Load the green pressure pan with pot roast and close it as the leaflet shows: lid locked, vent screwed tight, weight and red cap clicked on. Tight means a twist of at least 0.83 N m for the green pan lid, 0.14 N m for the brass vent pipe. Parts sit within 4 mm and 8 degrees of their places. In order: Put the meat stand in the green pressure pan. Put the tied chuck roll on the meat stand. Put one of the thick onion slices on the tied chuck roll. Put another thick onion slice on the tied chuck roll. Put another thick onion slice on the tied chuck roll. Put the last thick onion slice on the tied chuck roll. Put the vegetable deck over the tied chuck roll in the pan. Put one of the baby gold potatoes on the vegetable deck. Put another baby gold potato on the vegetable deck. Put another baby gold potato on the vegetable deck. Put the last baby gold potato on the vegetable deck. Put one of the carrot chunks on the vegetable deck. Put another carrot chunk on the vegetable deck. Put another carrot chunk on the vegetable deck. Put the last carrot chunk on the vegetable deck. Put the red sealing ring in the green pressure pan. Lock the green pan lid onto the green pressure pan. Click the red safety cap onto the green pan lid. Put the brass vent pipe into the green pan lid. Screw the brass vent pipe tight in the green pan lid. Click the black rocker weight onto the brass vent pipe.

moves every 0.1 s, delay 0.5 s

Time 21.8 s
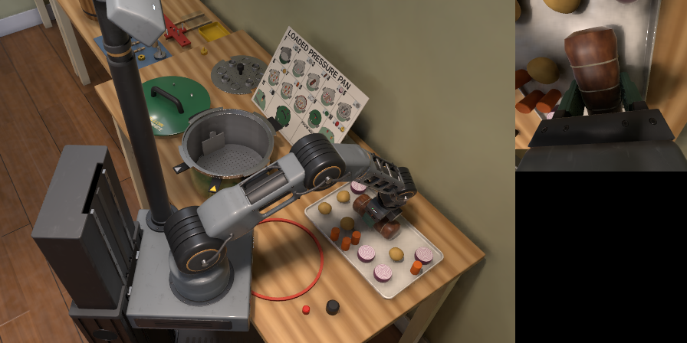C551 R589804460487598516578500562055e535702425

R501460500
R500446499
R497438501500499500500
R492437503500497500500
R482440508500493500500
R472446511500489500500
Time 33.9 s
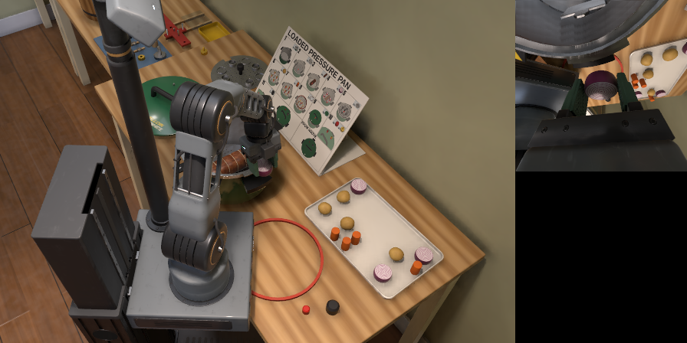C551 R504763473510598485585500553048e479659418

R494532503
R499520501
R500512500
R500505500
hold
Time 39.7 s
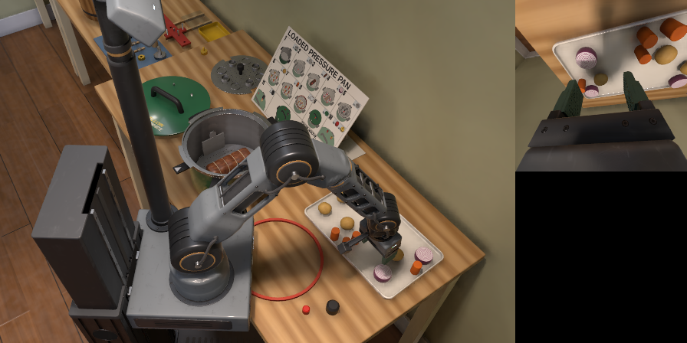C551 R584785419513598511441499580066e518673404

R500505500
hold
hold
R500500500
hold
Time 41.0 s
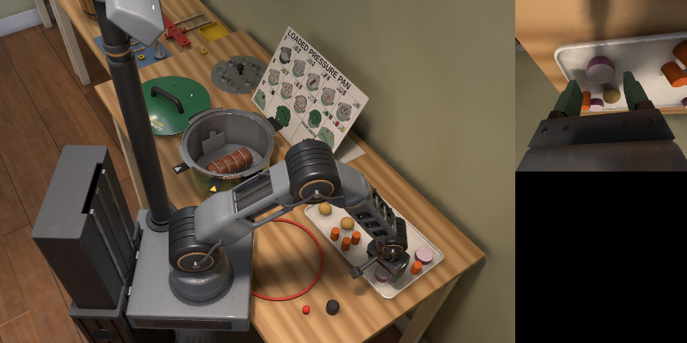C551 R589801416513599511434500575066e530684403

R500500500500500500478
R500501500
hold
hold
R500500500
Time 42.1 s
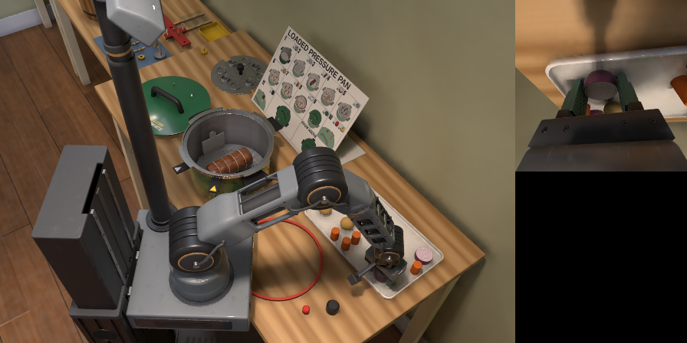C551 R589808416513598511434500575048e534690404

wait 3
R500489500
R500476500
R501458500
R500445500
R496438503500499500500
R490438507500496500500
R480443515500493501500
R471449522500490501500
R461461530500486501500
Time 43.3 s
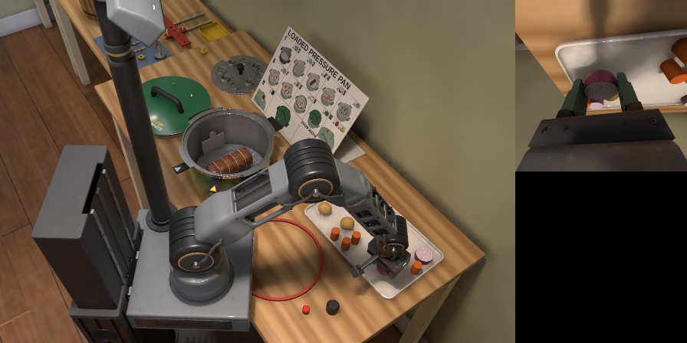C551 R590795416513598511434500575048e530684403

R454473536500484501500
R450486539500483500500
R447494542501482500500
R447498542501481501500
R447499541500481501500
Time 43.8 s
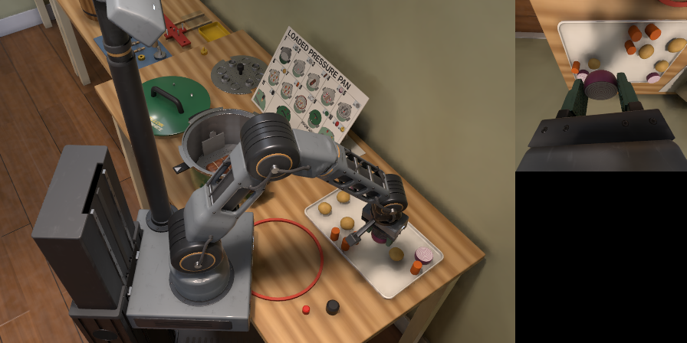C551 R579765423512598513425501566048e509666403

R447500541500481501500
R447500541501481501500
R447500541501481501500
R447500540501482501500
R447502540500482501500
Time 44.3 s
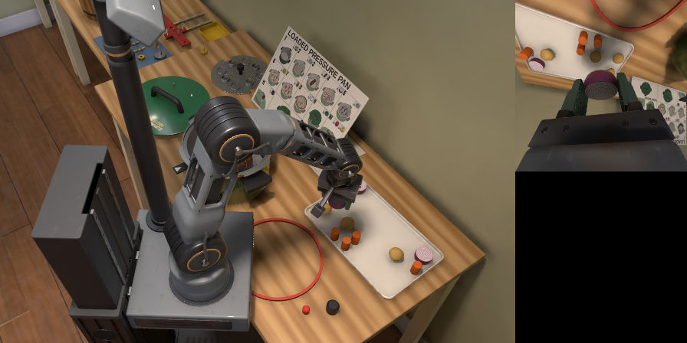C551 R552759444507598516408501539048e490659405

R447504540500481501500
R447506541501481501500
R447507540501482501500
R447509540501482500500
R447511541501481500500
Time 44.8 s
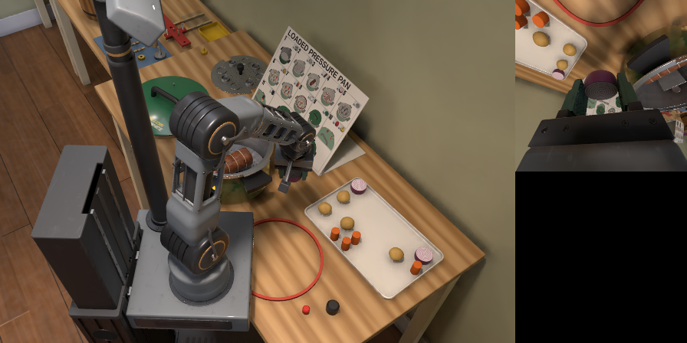C551 R524759466501599517400500506048e481657407

R448512541500481501500
R448514540500482501500
R448516539501482501500
R450517538501483501500
R459521532500486501500
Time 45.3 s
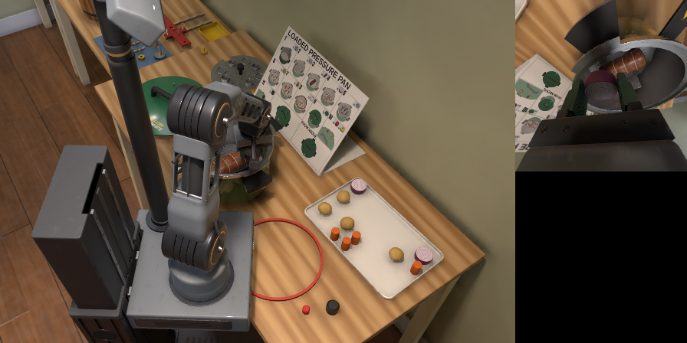C551 R496763487496599517404501473048e478658416

R469525524500489501500
R484527512501494500500
R495527504501498500500
R500520500
R500512500
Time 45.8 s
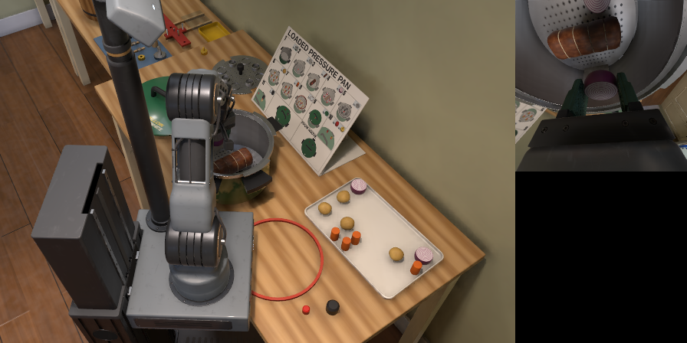C551 R469771507490599514418500443048e472665434

R500505500
R500502500
hold
hold
R500500500
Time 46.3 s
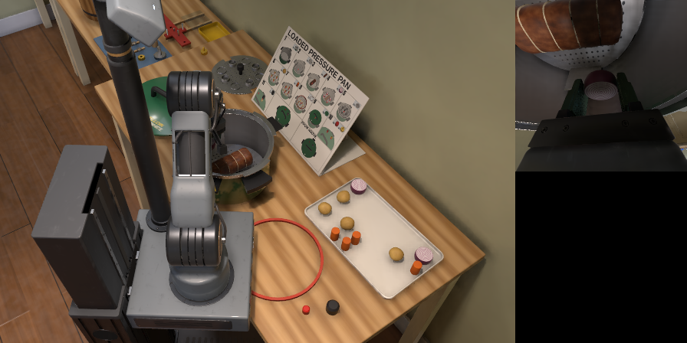C551 R463783512489598513422500437048e469673445

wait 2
R500509500
R499519501
R500528501
R500532500
R500532500
R500527501
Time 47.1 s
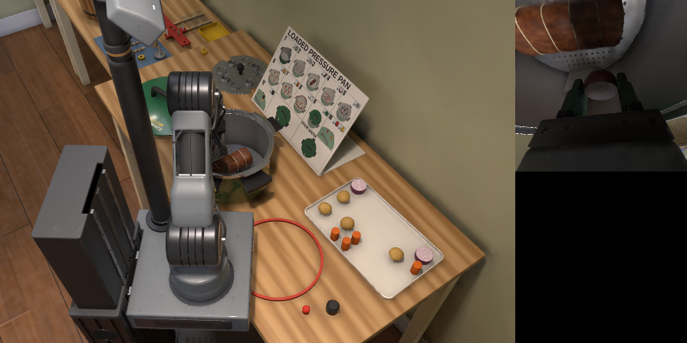C551 R463785512489598514422500437048e469674446

R500519500
R500511499500500500515
R500504499500500500509
R500501500
hold
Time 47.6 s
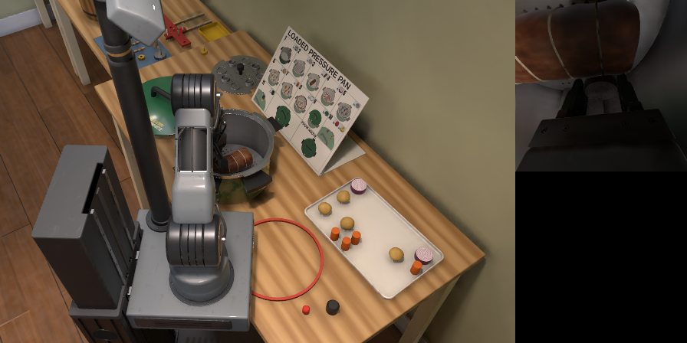C551 R463800512489599513422500437048e469682454

hold
hold
hold
hold
R500489500
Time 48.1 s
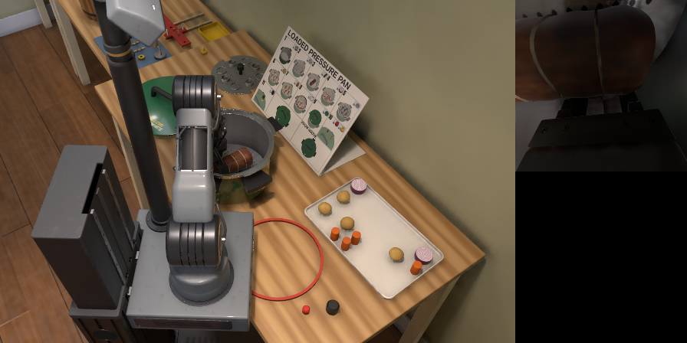C551 R463804512489599513422500437052e469686457

R500477500
R501460499
R503448498
R509441497
R518441496500499500508
R531449494499498500500
R543457493499497499500
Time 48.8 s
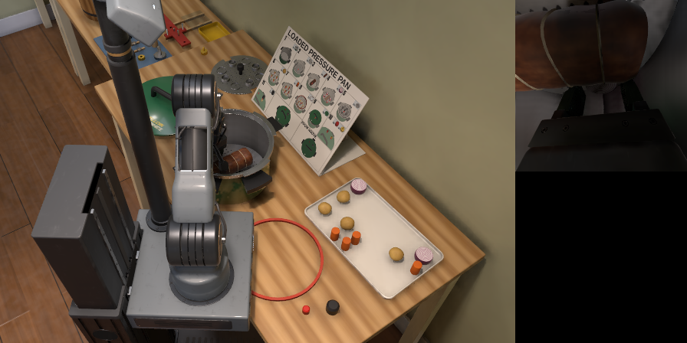C551 R463800512489598513422500437057e469683455

R553469492499497499500
R559480490499497499500
R563490489498497499500
R563497488498497499500
R563500487499497499500
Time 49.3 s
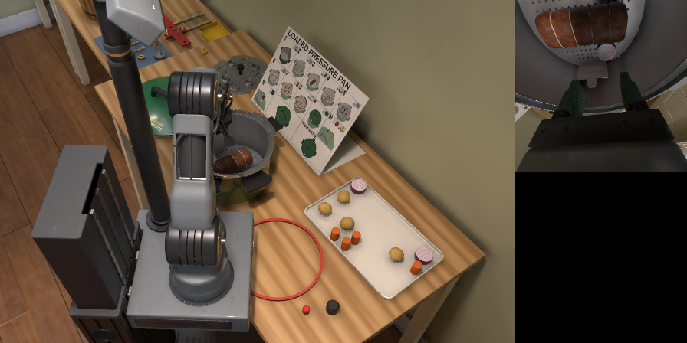C551 R471771510489598513423500436057e472668438

R564500487499496498500
R564500487499496498500
R564501488499497499500
R565501489499497499500
R564501489499497498500
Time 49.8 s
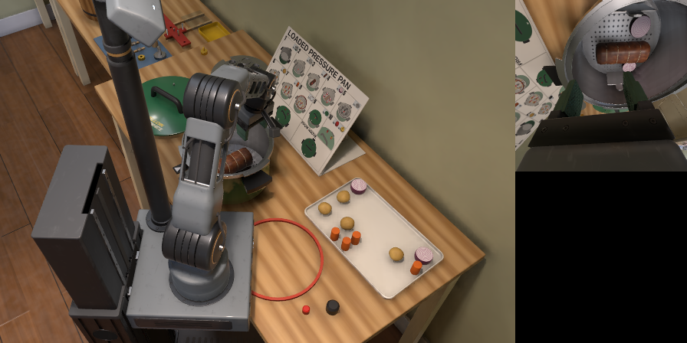C551 R502761505490599510427499432065e483666433

R563502488499497498500
R563505488499497498500
R562514488499497499500
R557524489499497499500
R548538491500497498500
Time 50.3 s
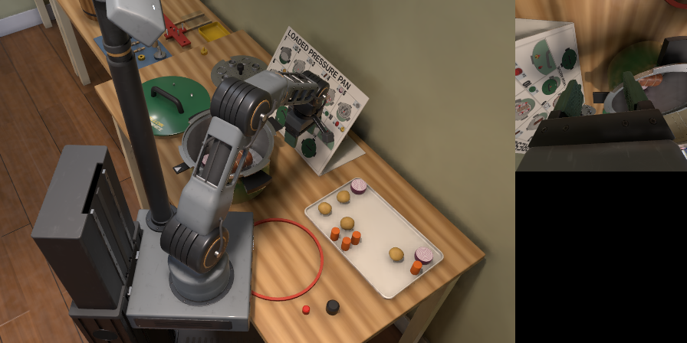C551 R536761499490599508432500427065e497671434

R538549492500498498500
R525555495
R514555498500499499500
R506545500
R501532500
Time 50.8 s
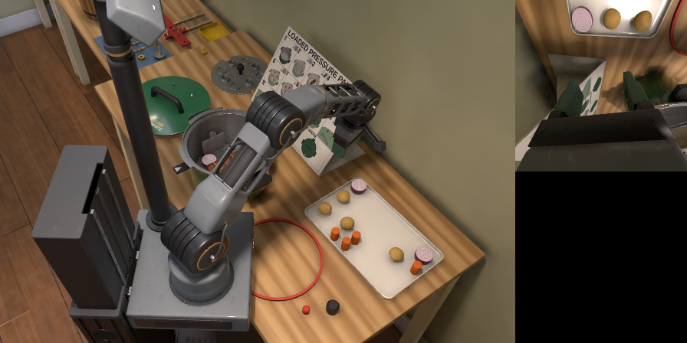C551 R568767493492599506436499423065e515685437

R500518500
R500511500
R500506500
R500502499
R500500499
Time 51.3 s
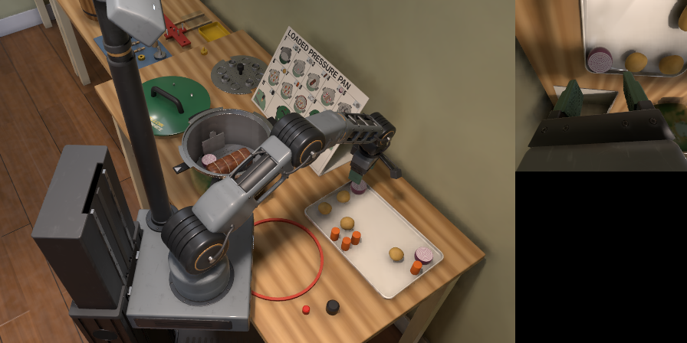C551 R580793491493600505438500422065e526703441

hold
hold
R500508499
R501516499
R501519499
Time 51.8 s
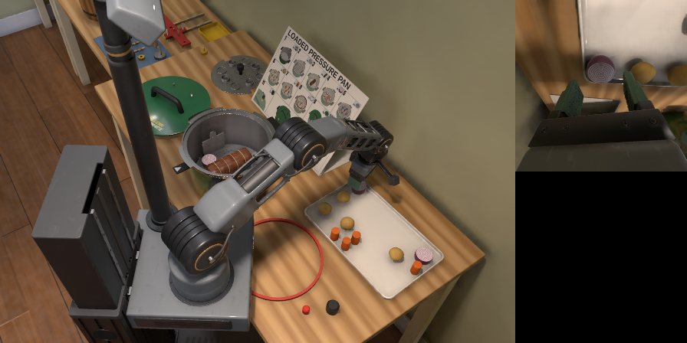C551 R580799491493600506438500422065e527706442

R500515499
R500508500
hold
hold
R500500500500500500479
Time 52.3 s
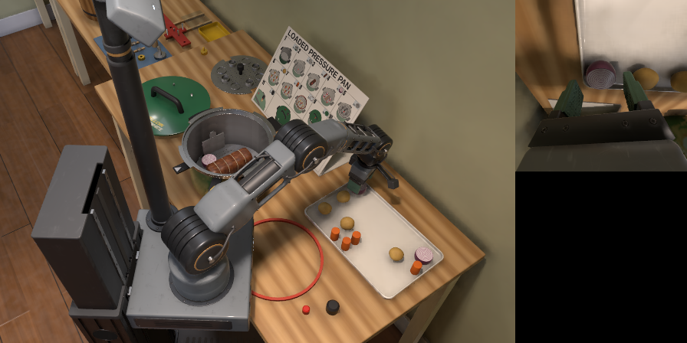C551 R581803490493600506438500422065e528708442

hold
R500501500
hold
hold
hold
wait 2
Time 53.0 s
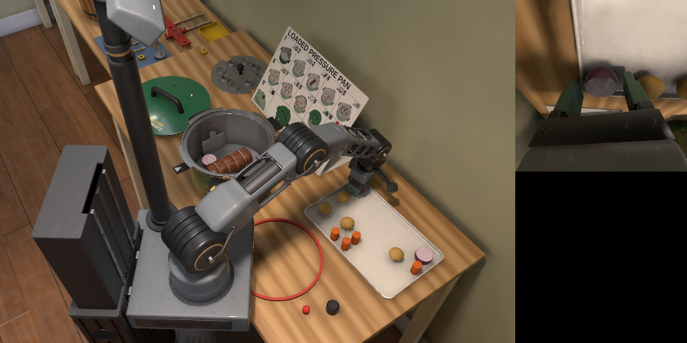C551 R581806490493600506438500422065e528711442

R500500499500500500496
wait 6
R500490500
R500477500
R501459500
R500447500
R500440500
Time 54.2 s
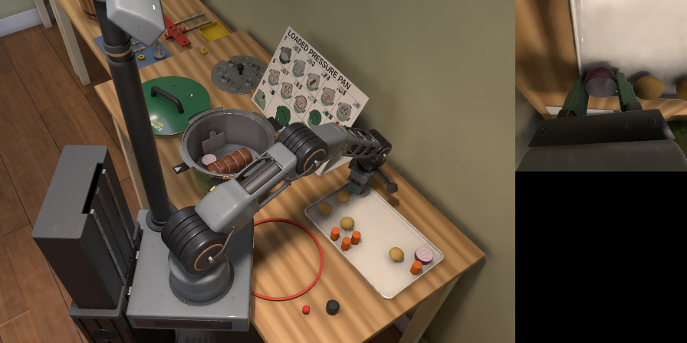C551 R581806490493600506438500422047e528711442

R497438501
R487442504500501501500
R474449508500503501500
R459466514499505500500
R448482518499506500500
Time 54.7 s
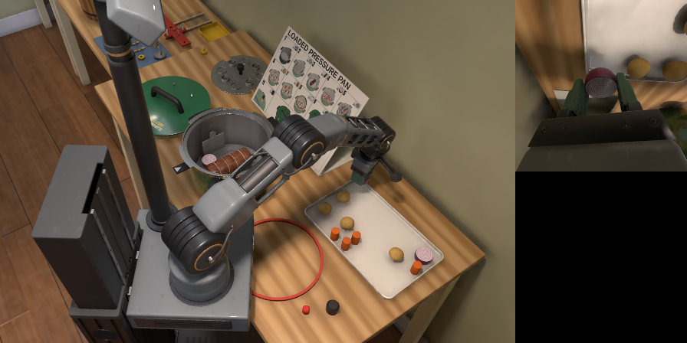C551 R581791490494600506438501422047e526702440

R442494519500506501500
R440498519500507501500
R440499520500507500500
R440500521500507500500
R440500521500506501500
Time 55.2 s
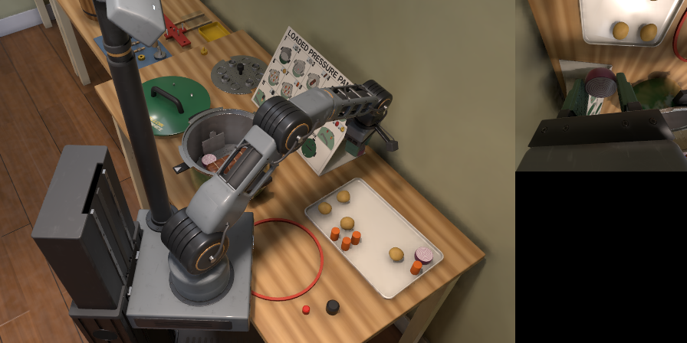C551 R570763493494600506434500424047e515685437

R440500520500506501500
R440500520500507500500
R440500520501507500500
R441500519501506501500
R440501520500507501500
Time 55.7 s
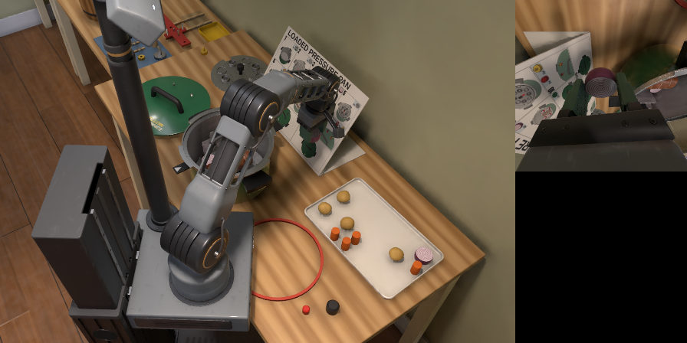C551 R539761504495600506425500433047e499674438

R442507519500507501500
R446515518500506500500
R458530514500504500500
R472541510500503501500
R487539505
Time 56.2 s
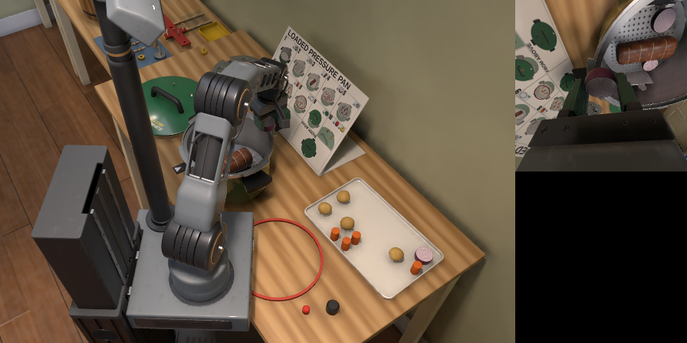C551 R506762515495600507418500443047e485671440

R496528502
R500517500
R501510499
R501505499
hold
